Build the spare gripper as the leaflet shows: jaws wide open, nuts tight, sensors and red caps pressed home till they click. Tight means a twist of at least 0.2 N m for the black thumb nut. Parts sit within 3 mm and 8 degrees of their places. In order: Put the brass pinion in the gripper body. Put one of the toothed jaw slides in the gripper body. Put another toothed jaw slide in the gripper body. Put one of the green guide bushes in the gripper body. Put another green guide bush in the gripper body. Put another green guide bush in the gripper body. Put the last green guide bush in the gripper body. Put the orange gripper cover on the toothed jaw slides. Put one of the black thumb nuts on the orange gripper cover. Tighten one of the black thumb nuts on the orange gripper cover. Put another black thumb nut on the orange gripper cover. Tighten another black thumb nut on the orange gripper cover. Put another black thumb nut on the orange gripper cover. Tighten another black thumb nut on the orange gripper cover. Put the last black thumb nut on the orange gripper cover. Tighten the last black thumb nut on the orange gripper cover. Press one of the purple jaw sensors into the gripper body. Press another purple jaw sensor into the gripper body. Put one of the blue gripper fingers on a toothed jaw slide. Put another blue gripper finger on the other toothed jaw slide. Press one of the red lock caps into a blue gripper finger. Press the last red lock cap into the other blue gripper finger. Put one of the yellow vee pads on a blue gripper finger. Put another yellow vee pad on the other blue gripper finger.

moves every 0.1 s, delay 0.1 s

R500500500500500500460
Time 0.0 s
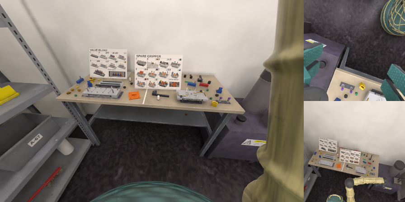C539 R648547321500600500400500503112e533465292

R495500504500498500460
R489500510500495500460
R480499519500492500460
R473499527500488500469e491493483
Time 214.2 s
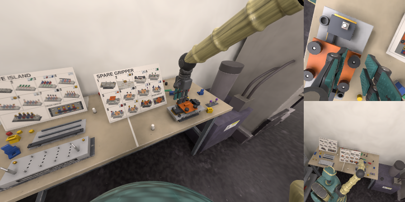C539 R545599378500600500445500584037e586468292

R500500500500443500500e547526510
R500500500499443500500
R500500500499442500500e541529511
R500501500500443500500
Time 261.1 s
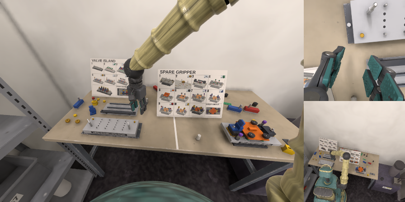C539 R479599357501600501411500545048e557469302

R450503510500484500500
R450503510500484501500
R450502510500484501500
R450502510500484501500e472522522
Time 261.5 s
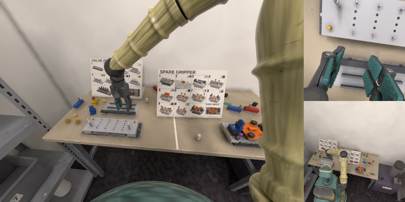C539 R458600362501600501403501523048e544477312

R450503510500483501500e473525522
R451503511500484501500e470525519
R451502510500484501500e468525517
R451502510500484501500e468525516
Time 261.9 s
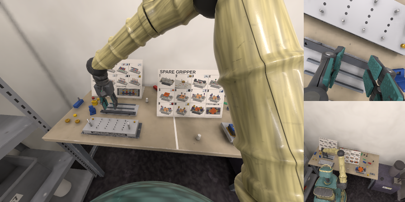C539 R436601367501600500400501498048e531487322

R451503511500484501500e466527514
R452503511501484501500e466528512
R456503509501485501500e468527509
R461502508501487501500e472524507
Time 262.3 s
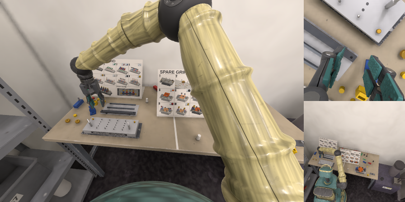C539 R414602373501600499404500473048e516499328

R472501506501491501500e481520507
R483501503500495501500e491515507
R494500501e497508504
R499500501e500502501
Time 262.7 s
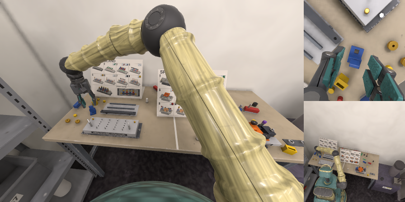C539 R401603375500600499409500459048e507509332

R500499500501500500500
hold
hold
hold
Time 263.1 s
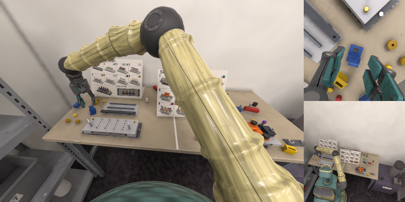C539 R401602376500600500409500459048e506509332

hold
R500500500
R499505500
R498514501500501500500e499511507
R497522502e502521515
